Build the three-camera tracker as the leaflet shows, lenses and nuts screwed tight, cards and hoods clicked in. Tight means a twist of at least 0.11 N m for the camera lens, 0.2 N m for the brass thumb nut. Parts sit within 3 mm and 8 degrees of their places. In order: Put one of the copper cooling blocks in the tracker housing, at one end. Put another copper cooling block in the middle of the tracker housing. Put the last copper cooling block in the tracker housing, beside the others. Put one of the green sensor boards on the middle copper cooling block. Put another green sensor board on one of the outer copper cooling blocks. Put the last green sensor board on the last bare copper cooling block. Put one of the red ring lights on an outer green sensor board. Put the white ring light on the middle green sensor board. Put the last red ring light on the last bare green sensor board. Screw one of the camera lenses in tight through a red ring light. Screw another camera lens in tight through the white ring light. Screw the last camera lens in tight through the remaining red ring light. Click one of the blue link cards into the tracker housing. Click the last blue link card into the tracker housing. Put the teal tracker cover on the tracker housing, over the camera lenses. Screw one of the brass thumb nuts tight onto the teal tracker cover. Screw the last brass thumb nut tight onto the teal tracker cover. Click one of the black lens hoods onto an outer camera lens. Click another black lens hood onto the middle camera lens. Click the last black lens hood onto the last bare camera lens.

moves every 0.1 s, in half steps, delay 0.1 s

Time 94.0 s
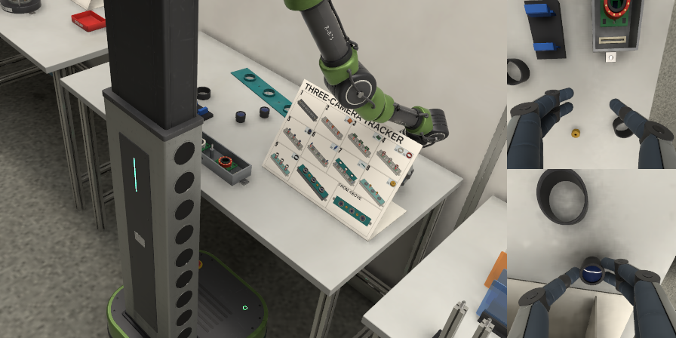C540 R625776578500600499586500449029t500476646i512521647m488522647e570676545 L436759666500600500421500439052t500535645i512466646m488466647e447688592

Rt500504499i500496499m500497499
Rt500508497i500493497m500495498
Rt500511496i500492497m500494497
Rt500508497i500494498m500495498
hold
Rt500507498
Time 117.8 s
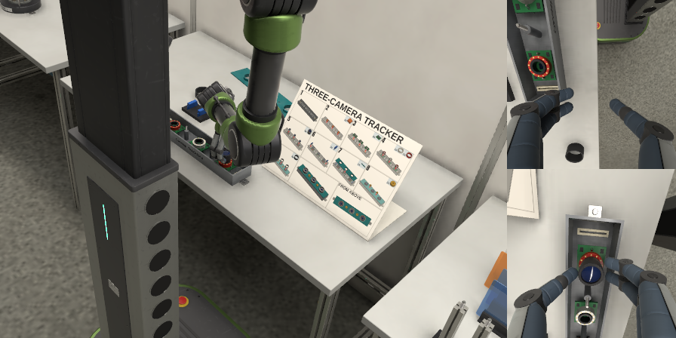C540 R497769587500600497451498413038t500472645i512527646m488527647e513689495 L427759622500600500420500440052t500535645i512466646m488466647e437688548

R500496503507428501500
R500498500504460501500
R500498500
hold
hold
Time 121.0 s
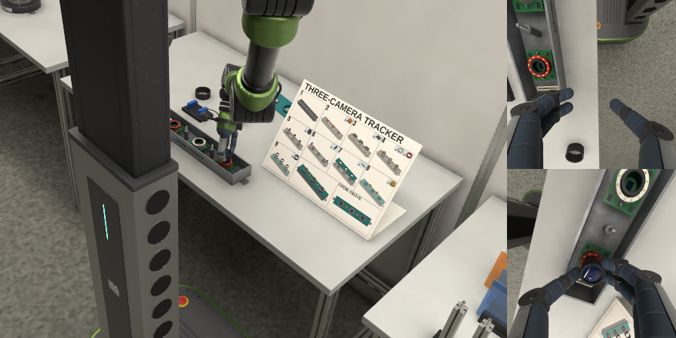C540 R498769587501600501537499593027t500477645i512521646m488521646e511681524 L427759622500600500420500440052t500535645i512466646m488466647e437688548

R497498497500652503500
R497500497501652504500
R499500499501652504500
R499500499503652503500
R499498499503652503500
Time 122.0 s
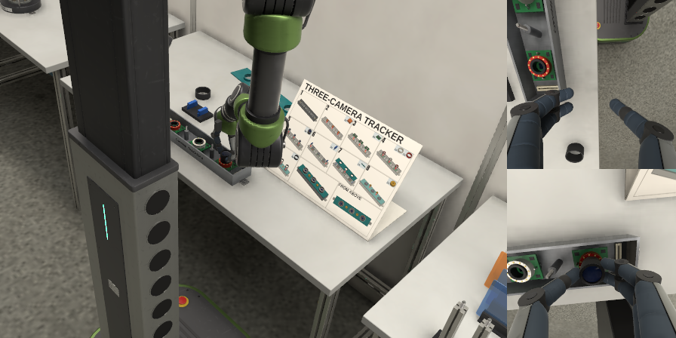C540 R498769587501600498564498423027t500477644i512521646m488521646e515689493 L427759622500600500420500440052t500535645i512466646m488466647e437688548

hold
hold
R500500500
hold
hold
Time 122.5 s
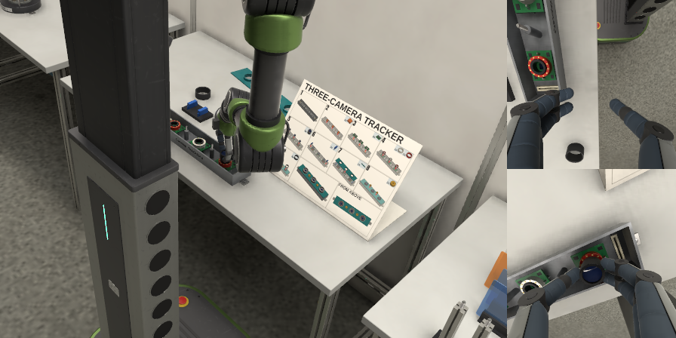C540 R497769587500600500543500410027t500477644i512521646m488521646e515689489 L427759622500600500420500440052t500535645i512466646m488466647e437688548

hold
hold
R500500500
R499500501
hold
hold
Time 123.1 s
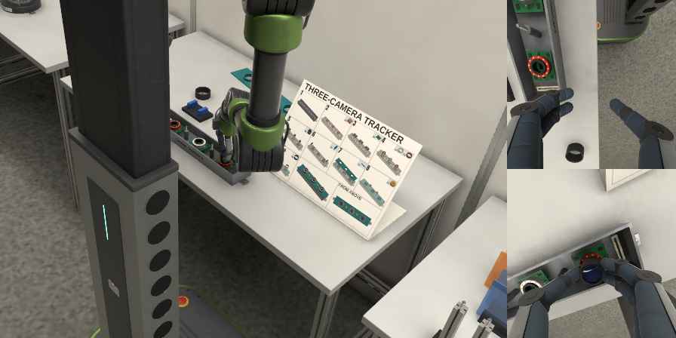C540 R497769588500600500543500410027t500477644i512521646m488522646e515689489 L427759622500600500420500440052t500535645i512466646m488466647e437688548

R500498500500500500500t500506498i500495499m500493498
R500498500500498500500t500502500i500498500m500497500
R500498500500494500500t500499500i500501500m500501500
R499498499500486500500t500498500i500502500m500502500
R499498499500462500500t500497500i500503500m500503500
R499498499500432500500
R499496499500400500500i500502500m500503500
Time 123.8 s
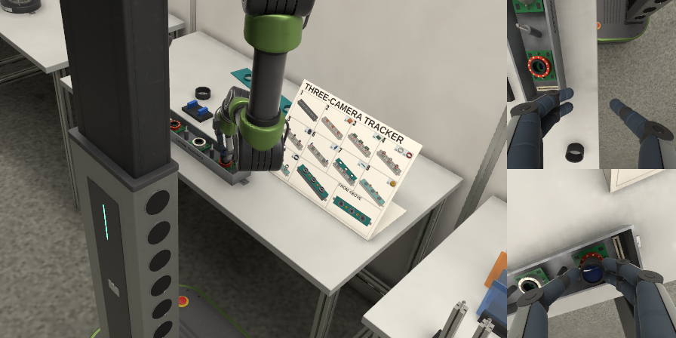C540 R497769588500600500551500414032t500475645i512524646m488524647e515689490 L427759622500600500420500440052t500535645i512466646m488466647e437688548

R499496499501376501500t500499500i500502500
R499496499501360501500t500498500i500502500m500502500
R497496500500354503500t500498501
R499496499500352503500
R497498497499350501500
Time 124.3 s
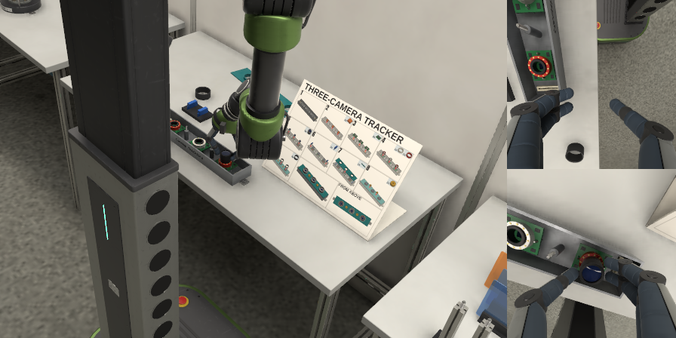C540 R497769587501600500598499481037t500472645i512527646m488527647e515688501 L427759622500600500420500440052t500535645i512466646m488466647e437688548

R499498496499350501500
R499498496497350500500
R500496494497352500500
R501496496496352499500
R501498496497352497500
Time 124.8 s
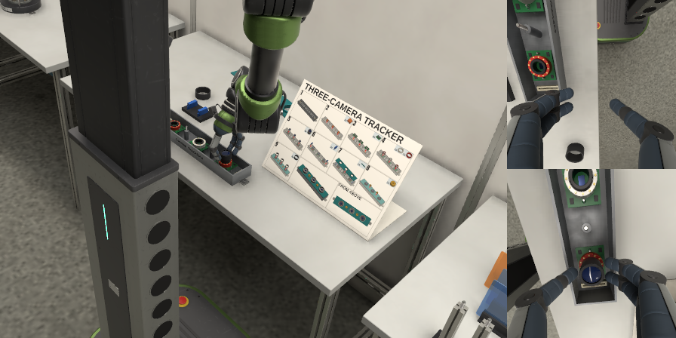C540 R497769588500600502572499569038t500471646i512527646m488527647e513683519 L427759622500600500420500440052t500535645i512466646m488466647e437688548

R501498496497352497500
R501498496499352499500
R501496496499352499500
R501498496500352497500
R503498497500354497500
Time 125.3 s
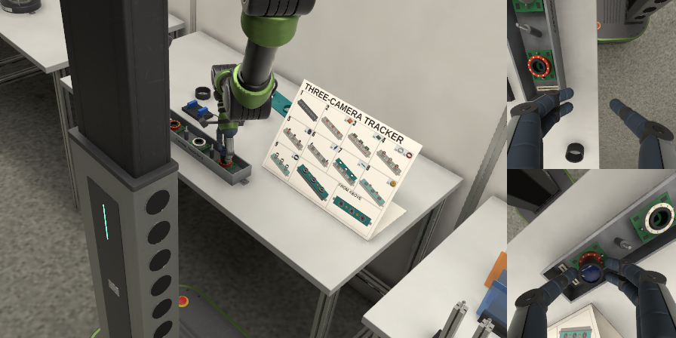C540 R497769587498600501465499594038t500471646i512527646m488527647e508680525 L427759622500600500420500440052t500535645i512466646m488466647e437688548

R503498497501370496500
R503498497500392497500
R501498496500430497500
hold
R500500497501486499500
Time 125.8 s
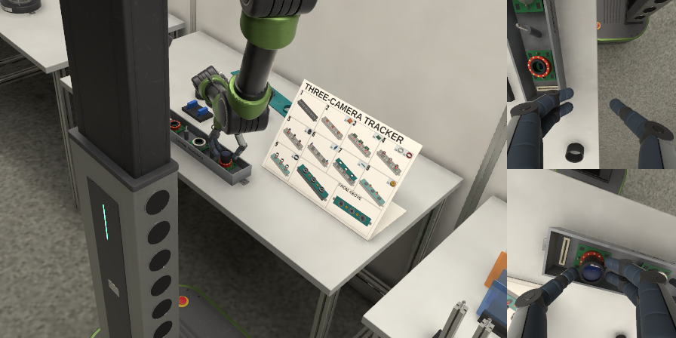C540 R498769587499600500406499535038t500471646i512527646m488527647e506684516 L427759622500600500420500440052t500535645i512466646m488466647e437688548

hold
hold
hold
Rt500506500i500496500m500495500
R500498497500502500500
R500498497500504500500t500506500i500496500m500495500
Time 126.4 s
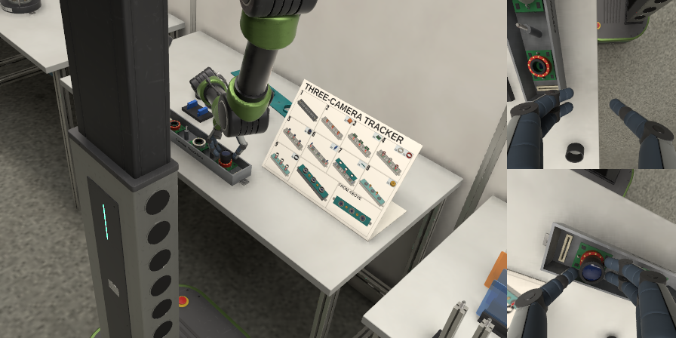C540 R498769587500600500404500529037t500473646i512526646m488526647e506684515 L427759622500600500420500440052t500535645i512466646m488466647e437688548

R500498497500506500500t500501500i500496501m500495500
R500498497500510500500i500496501m500494500
R500500497500520500500t500505498i500498499m500497499
R500500497500542500500t500512497i500495498m500495498
R500500497500568500500t500517494i500492496m500491496
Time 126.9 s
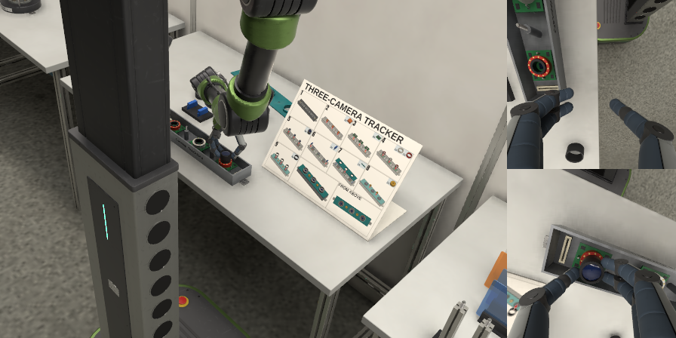C540 R498769587500600500406500535029t500475646i512522647m488521647e506684516 L427759622500600500420500440052t500535645i512466646m488466647e437688548

R497500497500598500500i500490497
R497500497500622500500i500489497m500489497
R497500497500636500500
R499500499499642501500
R499500499499644501500
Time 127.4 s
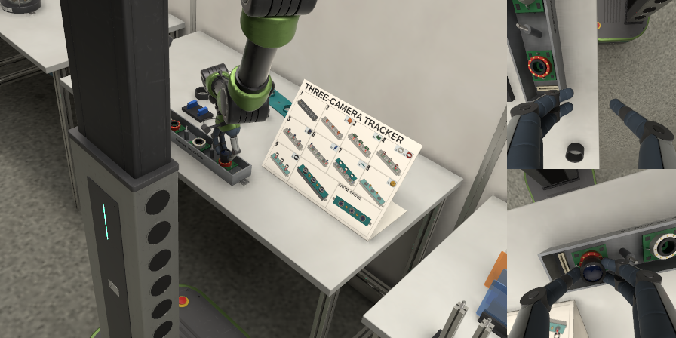C540 R498769587500600501450499586026t500479645i512522646m488521647e507681524 L427759622500600500420500440052t500535645i512466646m488466647e437688548

R499500499499644501500
R499500499499646501500
R499500499500646503500
R499502499500646503500
R499502499500644503500
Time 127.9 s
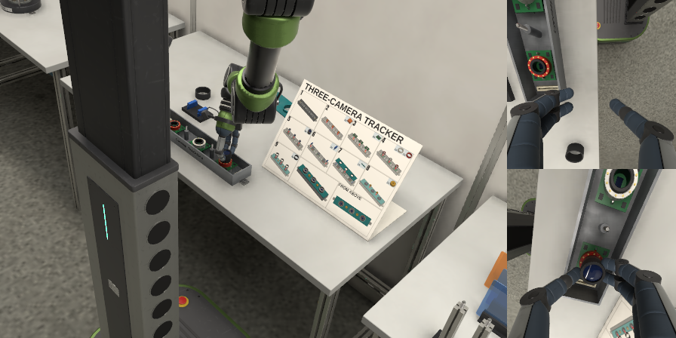C540 R497769587501600500538499592026t500478645i512522646m488521647e512682522 L427759622500600500420500440052t500535645i512466646m488466647e437688548

R499504499500636503500
R499504499500626503500
R499504499501610501500
R497504500501594501500
R500504500503576503500
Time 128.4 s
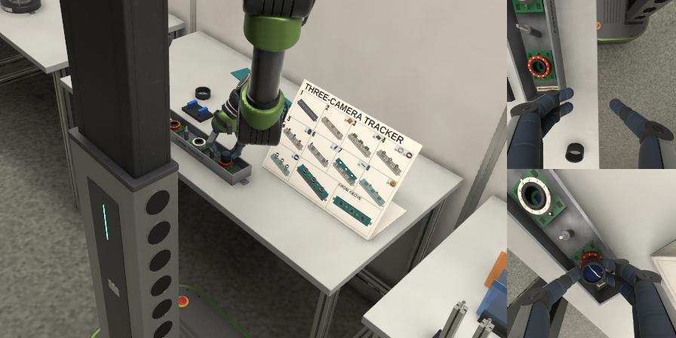C540 R497769587501600499598500521026t500478645i512522646m488521647e515686508 L427759622500600500420500440052t500535645i512466646m488466647e437688548

R500504500504558501500
R500504500503536500500
Rt500513496i500490497m500488496
hold
hold
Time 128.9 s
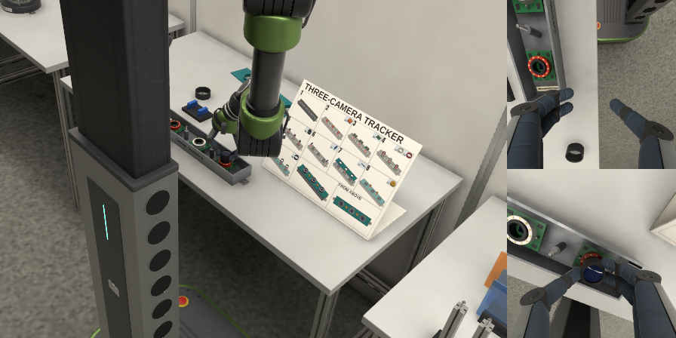C540 R497769587500600500597500477026t500479645i512522646m488522647e515688501 L427759622500600500420500440052t500535645i512466646m488466647e437688548

hold
R499504499501514501500
R499504499501526501500
R499504499500534500500
R500504497501534499500
